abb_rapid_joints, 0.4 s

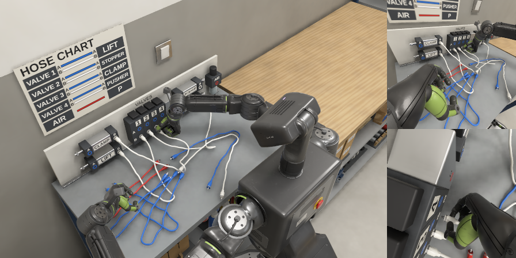R joints 84 6 -83 52 73 -74 153, 663 21 50, 39 66 -64, -1 -69 -72, 3, tips 18 33 107, 19 56 109, 7 45 63, -10 43 56, -22 42 51. L joints 107 100 -97 110 131 -64 4, 362 341 182, -17 -65 -74, -97 26 -1, 14, tips 17 -26 107, 17 -68 108, 7 -44 74, -10 -41 66, -21 -39 60. Torso joints 377. Base. Camera -284 616 1147, 55 -46 -70, -67 -74 -4
T_ROB_R: MoveAbsJ [83.9,5.7,-83.0,52.4,72.8,-74.3,153.2], vmax, fine, tool0;
T_ROB_R: g_MoveTo 2.8;
T_ROB_R: Set_thumb [18.0,32.7,107.1];
T_ROB_R: Set_index [18.8,55.9,109.2];
T_ROB_R: Set_middle [6.6,45.1,63.1];
T_ROB_R: Set_ring [-10.0,43.3,55.7];
T_ROB_R: Set_little [-21.8,41.6,51.0];
T_ROB_L: MoveAbsJ [107.5,99.8,-96.9,110.0,131.1,-63.7,4.0], vmax, fine, tool0;
T_ROB_L: g_MoveTo 14.5;
T_ROB_L: Set_thumb [17.0,-26.2,106.5];
T_ROB_L: Set_index [17.1,-67.8,107.8];
T_ROB_L: Set_middle [6.7,-43.7,74.3];
T_ROB_L: Set_ring [-9.8,-40.7,65.7];
T_ROB_L: Set_little [-21.5,-38.9,59.5];
Set_torso [377.3];
Set_base [0.0,0.0,0.0];

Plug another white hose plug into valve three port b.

T_ROB_R: MoveAbsJ [84.1,3.7,-82.4,47.5,73.9,-74.7,149.7], vmax, fine, tool0;
T_ROB_R: g_MoveTo 0.0;
T_ROB_R: Set_thumb [19.4,49.7,96.8];
T_ROB_R: Set_index [22.6,35.8,95.7];
T_ROB_R: Set_ring [-10.1,43.6,55.5];
T_ROB_R: Set_little [-21.2,40.8,51.9];
T_ROB_L: g_MoveTo 14.8;
T_ROB_L: Set_index [16.8,-67.6,107.8];
T_ROB_L: Set_middle [6.7,-43.7,73.8];
T_ROB_L: Set_little [-21.3,-38.9,59.6];
Set_base [0.2,0.1,0.0];
